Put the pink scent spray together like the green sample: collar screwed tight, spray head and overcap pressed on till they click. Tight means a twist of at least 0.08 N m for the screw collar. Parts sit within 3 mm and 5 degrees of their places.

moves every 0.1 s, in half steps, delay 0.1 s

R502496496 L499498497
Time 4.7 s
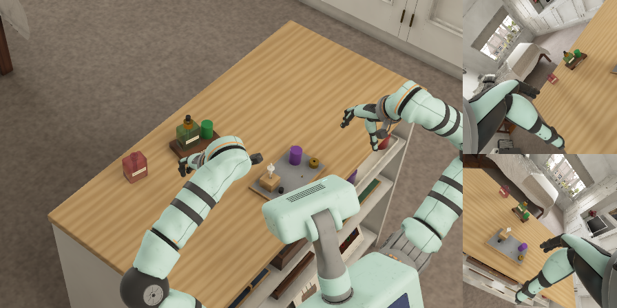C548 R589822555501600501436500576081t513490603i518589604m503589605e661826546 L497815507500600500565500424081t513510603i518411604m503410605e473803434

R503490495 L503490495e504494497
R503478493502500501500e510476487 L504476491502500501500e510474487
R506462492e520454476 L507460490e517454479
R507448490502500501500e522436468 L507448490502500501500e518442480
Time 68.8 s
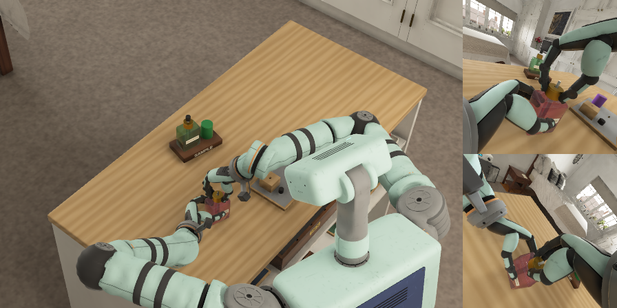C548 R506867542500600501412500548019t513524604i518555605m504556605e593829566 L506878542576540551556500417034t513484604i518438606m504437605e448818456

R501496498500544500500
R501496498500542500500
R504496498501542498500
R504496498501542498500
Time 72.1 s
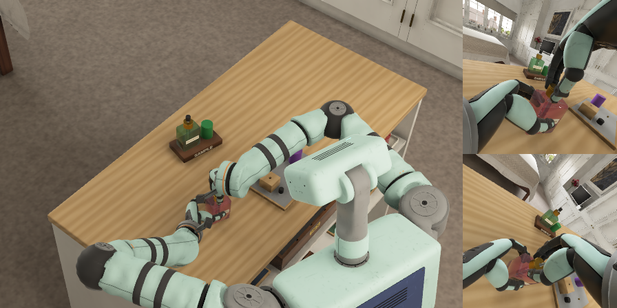C548 R505866542501600501478499597022t512522604i518556605m504559606e575811557 L507878542576540551556500417034t513484604i518438606m504437605e449818456

R504470501500496500500t500497500i500502500m500502500
R512458504500476500500t500497500 Lt503476493m500510497
R521456508500452500500i500502500e554528538
R537474517497434500500i500502500e582558551
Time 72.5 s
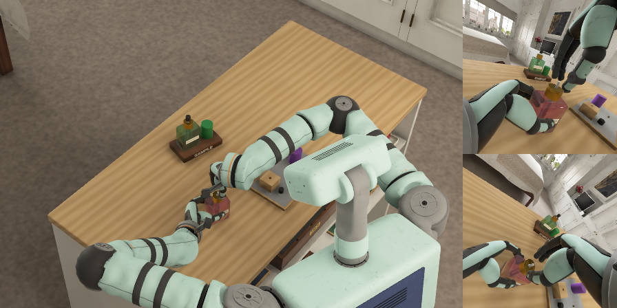C548 R507860543501600501465499594027t512520604i518557605m504560606e578809559 L506878542576540551556500417034t513484604i518437606m504437605e448818456

R550496523498426499500i500502500e602574550
R553506526500422500500i500502500e609576541
R553512526499422502500
R553514526499422502500
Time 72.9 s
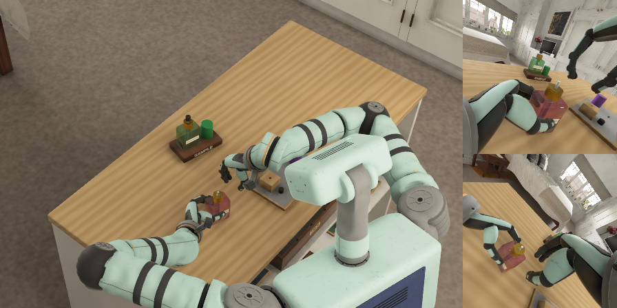C548 R517859547501600501420500560029t512519604i518560605m504561606e598823568 L507878542576540551556500417034t513484604i517437606m504437605e449818456

R553512526500422500500
R551510524500422500500
R553510523500422500500
R551512524498424499500e552530493
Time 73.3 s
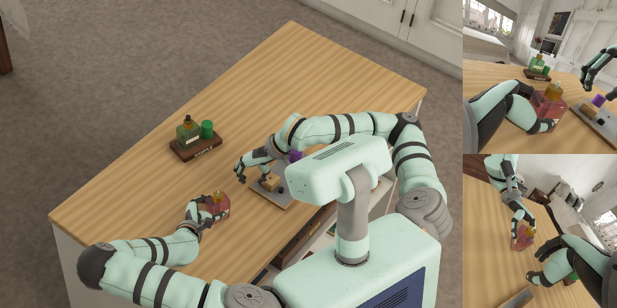C548 R529862552500600502400500505029t512519604i518560605m504561606e620832570 L507878542576540551556500417034t513484604i517437606m504437605e448818456

R551512524498424499500e533530492
R551512524498422499500
R550514523498422499500
R548518522498422499500
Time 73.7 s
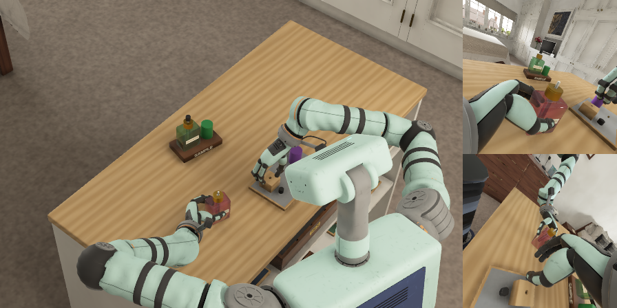C548 R541865558499600502414500448029t512519604i518560605m504561606e629837568 L507878542576540551556500417034t513484604i517437606m504437605e448818456

R545522520498424499500
R532526513498438499500
R517528507500458497500
R507518500500478497500
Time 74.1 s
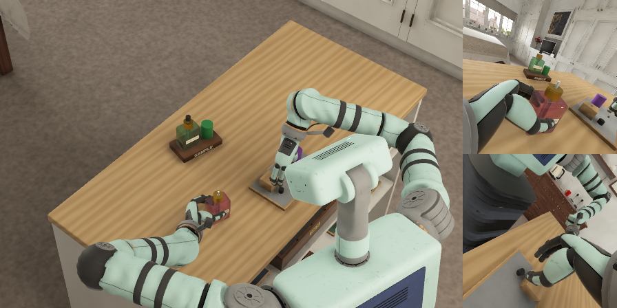C548 R549872562499600500453499412029t512519604i518560605m504561606e627840568 L507878542576540551556500417034t513484604i517437606m504437605e449818456

hold
hold
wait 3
R500498497
hold
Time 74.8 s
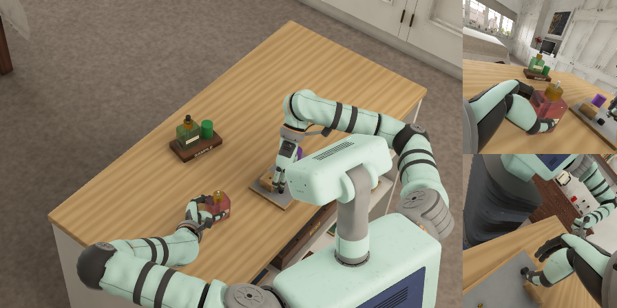C548 R550873562499600500455500411029t512519604i518560605m504561606e626840568 L507878542576540551556500417034t513484604i517437606m504437605e449818456

hold
hold
R500510500m500499499
R499526502502500501500t501507499i500496499m500497499
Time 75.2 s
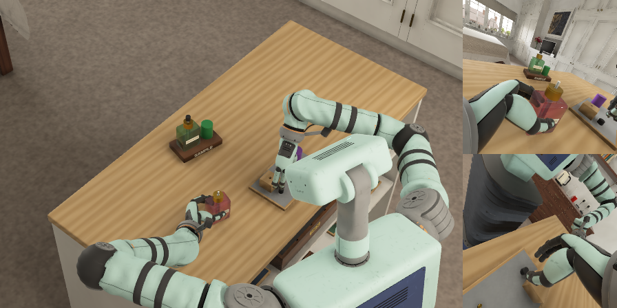C548 R549874562499600500455500411029t512519604i518560605m504560605e626841568 L507878542576540551556500417034t513484604i517437606m504437605e449818456

R500532500t500501500i500498500
R500528500t501505500i500497500
R501522498t501512497i499492498m500496499
R501516498t500501500i500499500m499500500
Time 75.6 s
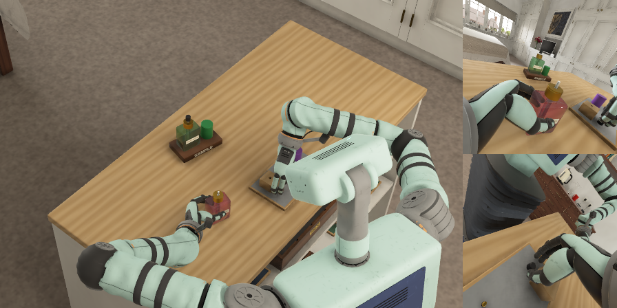C548 R549880563499600500455500411022t513523604i518557605m504558605e626844567 L507878542576540551556500417034t513484604i517437606m504437605e448818456

Rt499496501i500502501
R501498498t499493502
Rm500501501
hold
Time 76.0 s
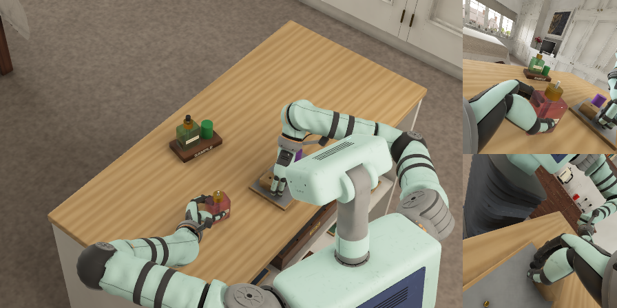C548 R549882563499600500455500411024t512522604i518557606m503558605e626846566 L507878542576540551556500417034t513484604i517437606m504437605e449818456

Rt500503500i500497500m500498500
R501498498t500506500i500494500m500495500
R502500497m500495500
Rt500505500i500494500m500495500
Rt500504500i500494500m500495500
Rt500504500i500494500m500495500
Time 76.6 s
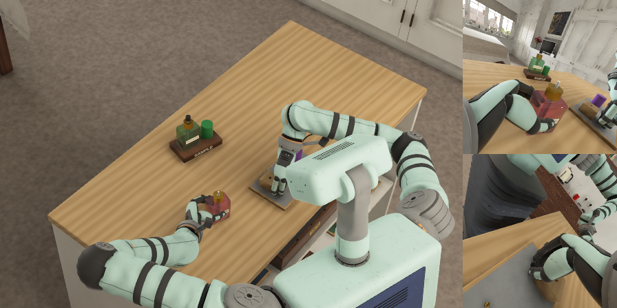C548 R549882562499600501455500411011t513528605i518551606m503552605e626846566 L507878542576540551556500417034t513484604i517437606m504437605e449818456

Rt500501500i500496500m500495500
Rt500502499i500497499m500499499
Rt501508498i500494498m500499499
Rt502514495i499492496m501497498
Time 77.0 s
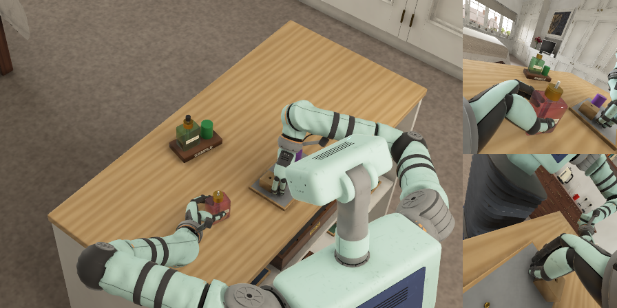C548 R549882562499600501455500411008t512527605i518548606m503549606e626846566 L507878542576540551556500417034t513484604i517437606m504437605e449818456

Rt502517494i499490496m501496498
Rm500495498
Rm500493497
R501494498t501513495
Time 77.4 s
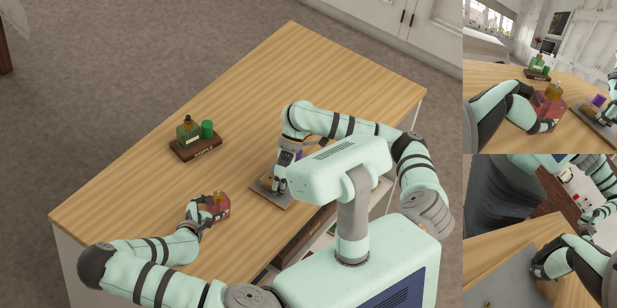C548 R549882562499600501455500411004t513531604i518545605m503550605e626846566 L507878542576540551556500417034t513484604i517437606m504437605e449818456

R501482498
R500466497500504500500t500509497i499496498m501494497 L501498498
R490452493500522500500
R479442488500544500500 L502500497
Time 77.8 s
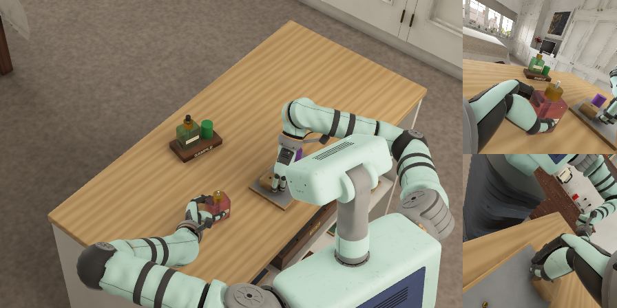C548 R549879562499600501454500411004t513531604i518545605m503550605e626844567 L507878542576540551556500417034t513484604i517437606m504437605e448818456

R460446477499558502500t501509497
R443456467499564502500t501510497
R434462462499564502500t501512496i500494498m500493497e470492503
R431462463499564502500t502513495i500493498e459488505
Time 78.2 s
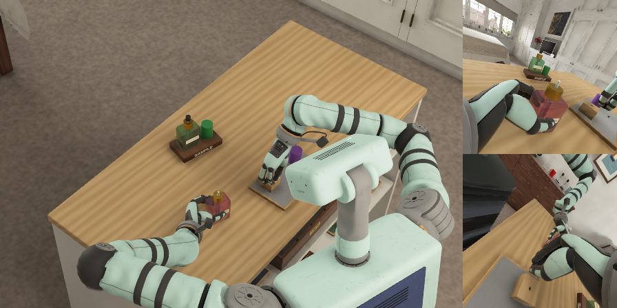C548 R538867557500600501419500441005t512530604i517545605m503550605e625839568 L507879542576540551556501417034t513484604i518437606m504437605e449818456

R432464461499566502500t502514495e452478505
R432464461502566501500m501492497e442468505
R431460458502566501500e430462502
R433462460500566503500 L501498498
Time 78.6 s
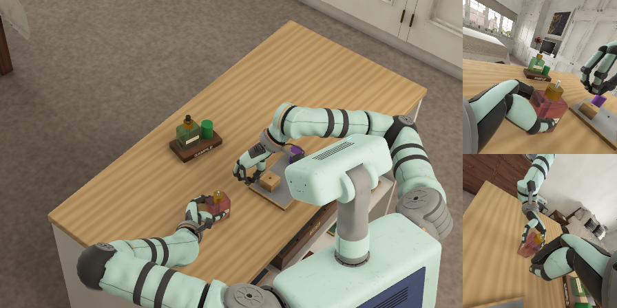C548 R524861550500600501402500481003t513532604i518544605m503550605e616834570 L507879542576540551556501417034t513484604i518437606m504437605e448818456

R436470462500560503500
R443480467500552503500
R462500478502540501500
R482516487502526501500t500512496m501490496
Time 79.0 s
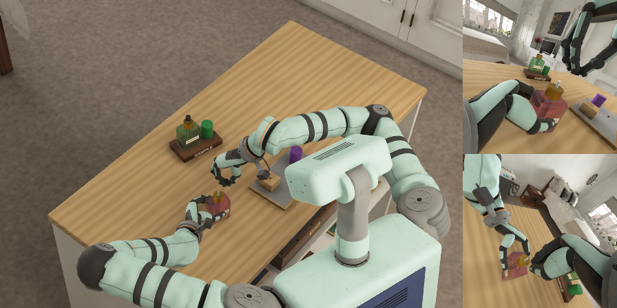C548 R510855543500600500404500526002t513532604i518543605m503551606e599824569 L507879542576540551556501417034t514484604i518437606m504437605e449818456

R495512494502512501500
hold
R503498500500500500500
hold
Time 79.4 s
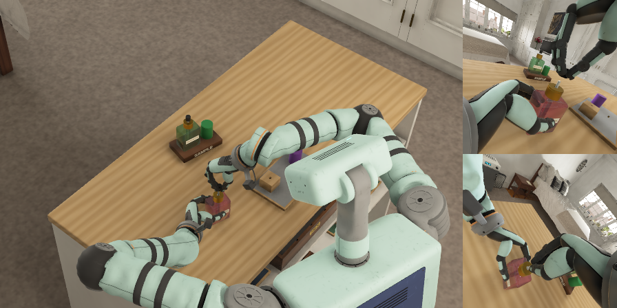C548 R507857541500600501407499538002t513532604i518543604m503551606e595824567 L507879542576540551556501417034t514484604i518437606m504437605e449818456

hold
hold
R500500497
R499502494
R499504494
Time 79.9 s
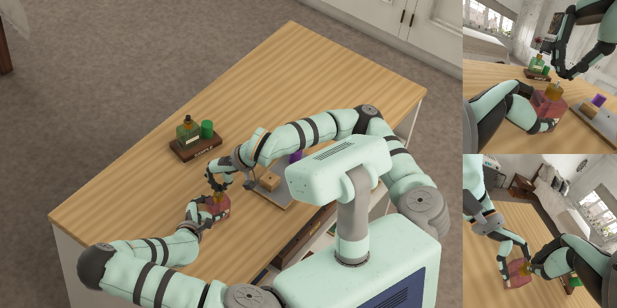C548 R506858541500600501407500538002t513532604i518543604m504551606e594824567 L507879542576540551556501417034t514484604i518437606m504437605e449818456

R500506497i499497498m500490494
R500506497
R501504498 Lt501477494
R501502498
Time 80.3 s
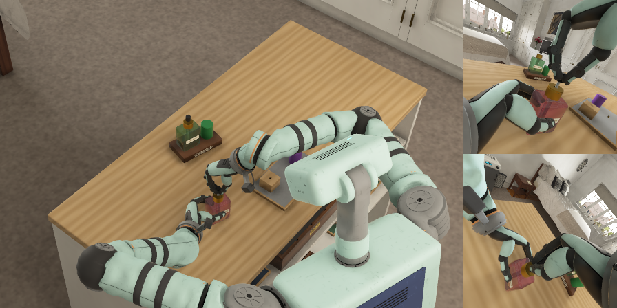C548 R506860541500600501407500538002t513532604i517543604m502550605e594825567 L507879542576540551556501417034t513484604i518437606m504437605e448818456

hold
hold
R503502500
R502506497
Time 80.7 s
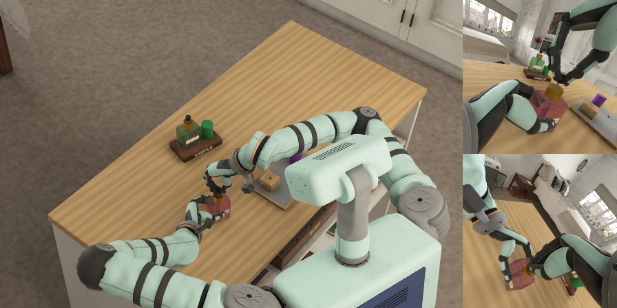C548 R506860541500600501407499538002t513532604i517543604m502550604e594826567 L507879542576540551556501417034t513484604i518437606m504437605e449818456

R502508497
R501510498
R503512500t499513495i500497499m502492497
R503512500
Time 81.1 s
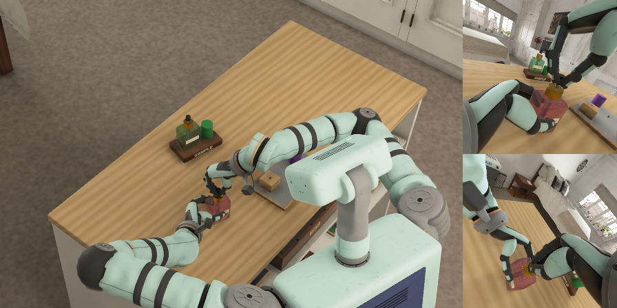C548 R506861541500600501407499538002t513532604i517543604m503550604e594827567 L507879542576540551556501417034t513484604i518437606m504437605e449818456

R503512500i500498500m501491497
R501510498
R501508498
hold
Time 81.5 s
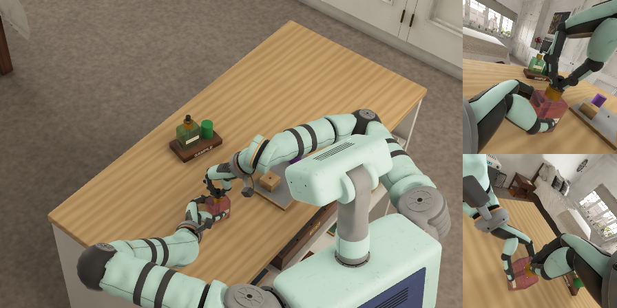C548 R506863540500600501407499538000t514534603i518542604m503550605e594828567 L507879542576540551556501417034t513484604i518437606m504437605e449818456

Rt500510496i499494497m501494498
hold
hold
R504500501
R503496502m501495499
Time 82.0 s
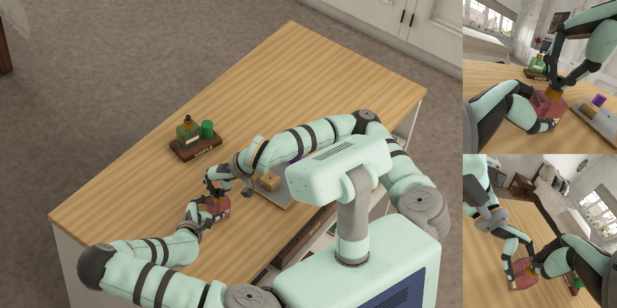C548 R506863541500600501407499538000t514535603i517542604m503549604e594828567 L507879542576540551556500417034t513484604i518437606m504437605e449818456

R503494502
R503494502m500494498
R502494501m500493497
hold
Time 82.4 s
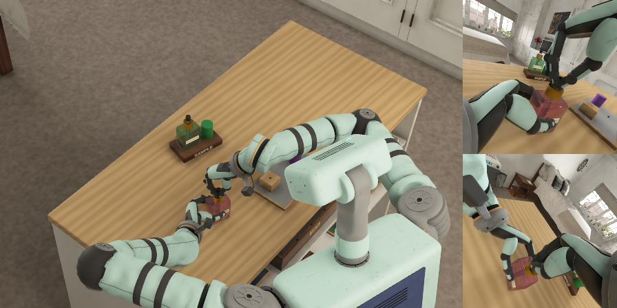C548 R506862541500600501407500538000t515536603i517541603m503550605e594827567 L507879542576540551556500417034t514484604i518437606m504437605e449818456

R503496500
hold
hold
Rt499507498i500496499m501495498
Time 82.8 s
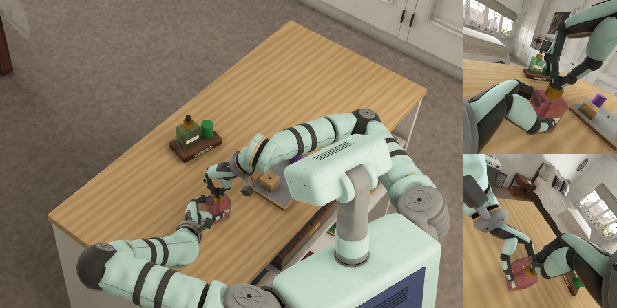C548 R506862541500600501407499538000t515536603i517541603m503550605e594827567 L507879542576540551556500417034t514484604i518437606m504437605e449818456

R503498500t500502499i500499499m500498499
Rt500499500i500501500m500501500
R503496500t500499500i500502500m500501500
R503484500t499498500i500502500m500502500
R505472503t499498500i500503500m500502500
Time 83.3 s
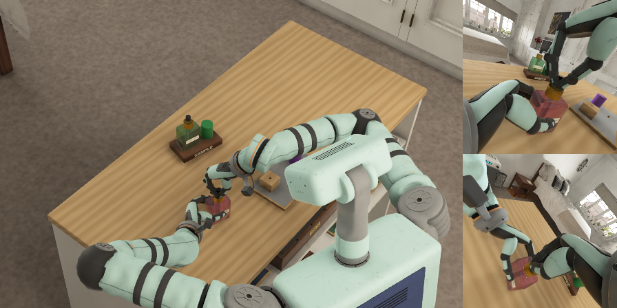C548 R506862541500600501407500538001t516534603i517543604m503552606e594826567 L507879542576540551556500417034t514484604i518437606m504437605e449818456

R518468516t499494500i500508500m500505499
R534470532t498485500i500517501m500510499
R553484550t498481501i500525500m500514500
R566500562500498500500t498481501i500521501m500515500
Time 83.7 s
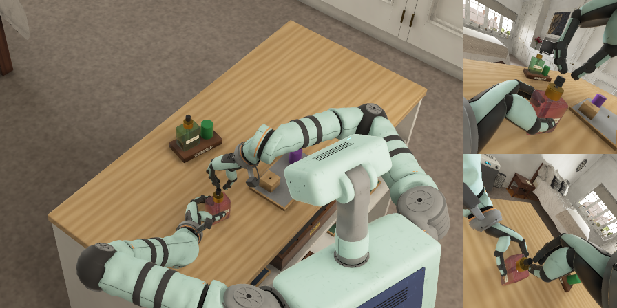C548 R511856546500600501407499538020t514524604i517555604m503559605e603824569 L507879542576540551556500417034t513484604i518437606m504437605e449818456

R572506568i501511501m500509500
R573506570
R573506570t500497500
R573506570501498498500
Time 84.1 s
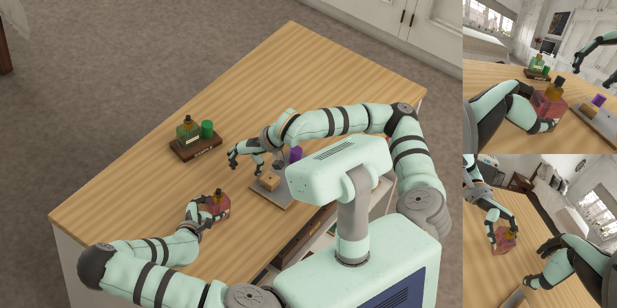C548 R525858559499600501407499537048t513510604i518571605m503570605e619825571 L507879542576540551556500417034t513484604i518438606m504437605e448818456

R573508570
R572508568
R572508568e566504483
R570508567498498499500
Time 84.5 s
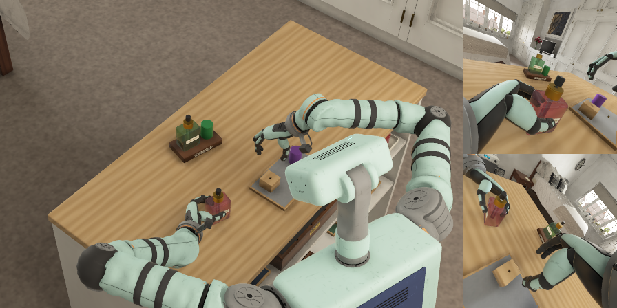C548 R542860574500600501407499536050t513508604i518570606m503571605e638825568 L507879542576540551556500417034t513484604i518437606m504437605e448818456

R563512560
R553516550
R534522532
R517526514
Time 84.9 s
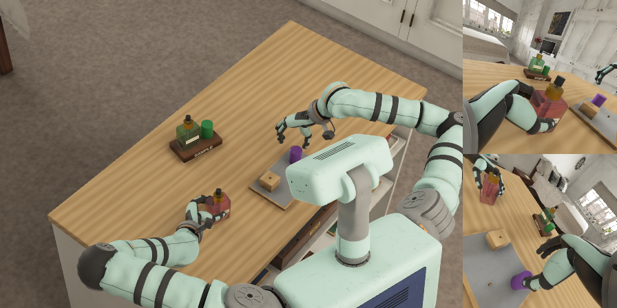C548 R556863587500600500406500535050t513508604i518570606m503571605e650825563 L507879542576540551556500417034t513484604i518437606m504437605e448818456

R507518505
hold
hold
hold
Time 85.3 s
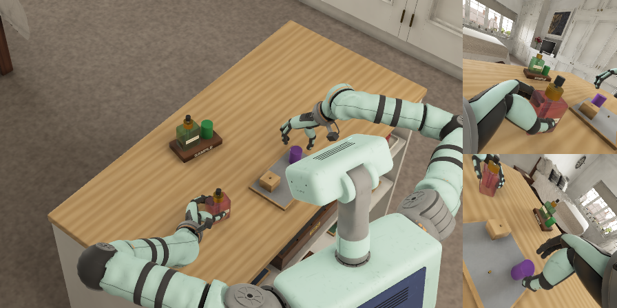C548 R559867589500600500406500535050t513508604i518570606m503571605e652826563 L507879542576540551556500417034t513484604i518438606m504437605e449818456

R500512497503500500500 Lt500477494
R500526497
R501530498
R501528498502498501500
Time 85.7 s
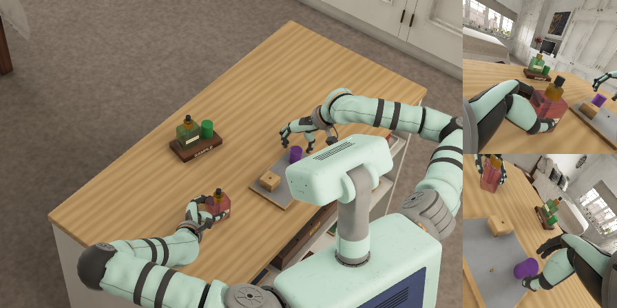C548 R559871589500600502406500535050t513508604i518570606m503571605e652828563 L507879542576540551556500417034t513484604i518438606m504437605e449818456

R500524497
R500514497500500500500
R501506498
hold
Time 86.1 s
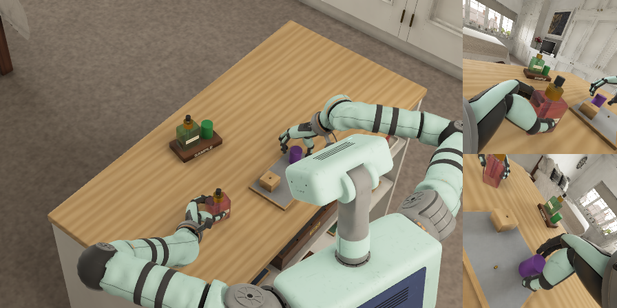C548 R559876589500600502406499534050t513508604i518570606m503571605e652831562 L507879542576540551556500417034t513484604i518438606m504437605e449818456

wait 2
R501498496t500506500i500495500m500494500
R501500496t500512500i500489500m500489500
Rt500512500i500489500m500488500
Rt500505500i500494500m500495500
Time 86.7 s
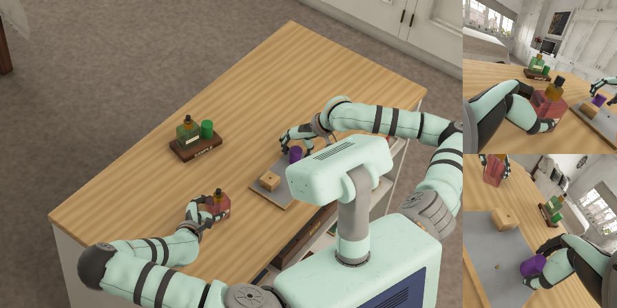C548 R559877589500600502406499534040t513513605i518566606m503566605e652831562 L507879542576540551556500417034t513484604i518438606m504437605e449818456

Rt500506499i500495499m500498499
Rt501515496i499491497m501496498
Rt502523493i499486496m501492498
Rt502522493i499486496
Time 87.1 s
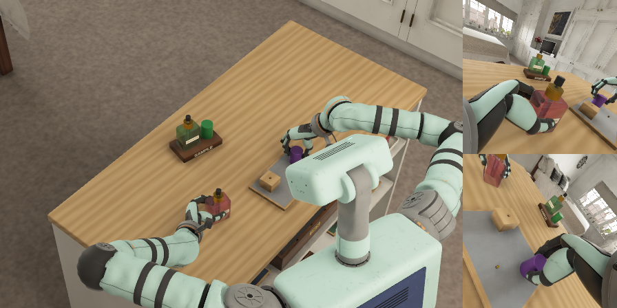C548 R559877589500600502406499534028t513519604i518559605m503560605e652831562 L507879542576540551556500417034t513484604i518438606m504437605e449818456

Rt502522493i500485496m500491498
Ri500484496
R501494498
R501482498i499485496
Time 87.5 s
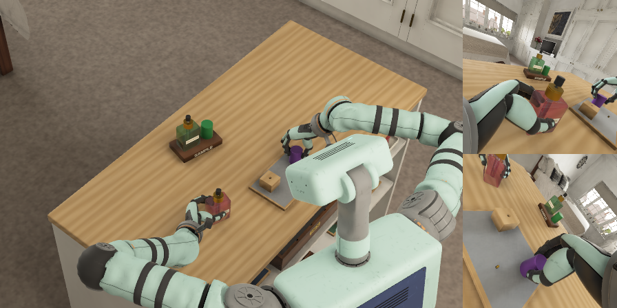C548 R559877589500600502406499534026t513521604i518558605m503560605e652831562 L507879542576540551556500417034t513484604i518438606m504437605e449818456

R498468496
R486458482500502500500
R470452466500504500500
R450456450500504500500
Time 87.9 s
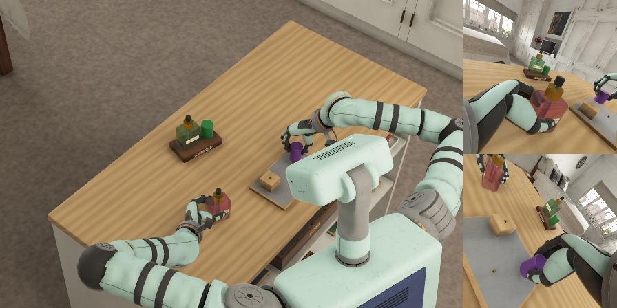C548 R556870587500600502407499535026t513520604i519558605m503559605e650828564 L507879542576540551556500417034t513484604i518438606m504437605e449818456

R435464436500504500500
R430468430500504500500
R431466428499506502500
R431466428499506502500
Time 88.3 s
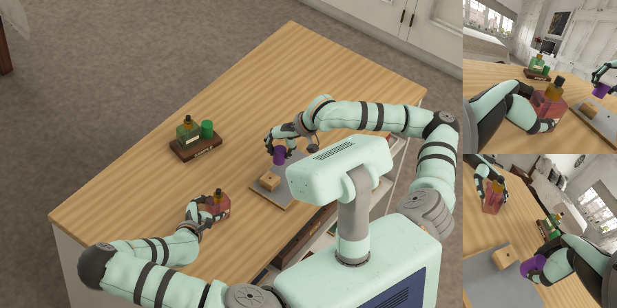C548 R542862574500600502408500539026t513520604i519558605m503559605e635827569 L507879542576540551556500417034t513484604i518438606m504437605e449818456

R431466428500504500500
R431466428500504500500
R431466428499506502500
R432466430499506502500
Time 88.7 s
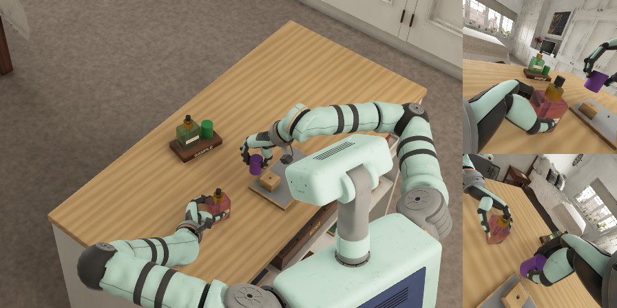C548 R526856559500600502410500543026t513520604i519558605m503559605e615823571 L507879542576540551556500417034t513484604i518438606m504437605e449818456

R436468432500504500500
R443472439500504500500
R450480450499504502500
R465494463
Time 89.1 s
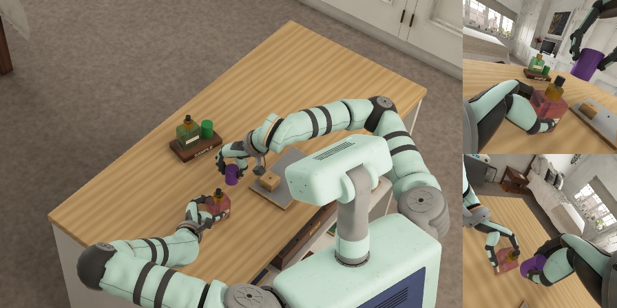C548 R511850545501600501411500546026t513520604i519558605m503559605e596817568 L507879542576540551556500417034t513484604i518438606m504437605e449818456

R479506478
R493506490
hold
hold
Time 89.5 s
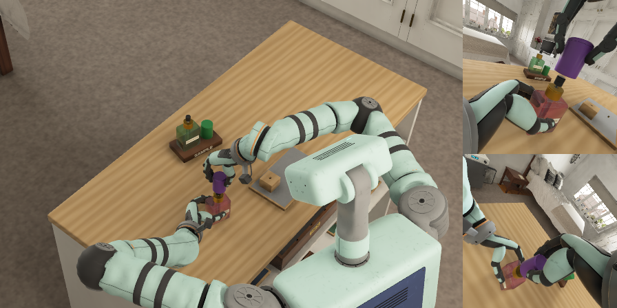C548 R507851541500600501412500547026t513521604i519558605m503559605e593817567 L507879542576540551556500417034t513484604i518438606m504437605e449818456

hold
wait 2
R502496501
hold
R503496500500502500500
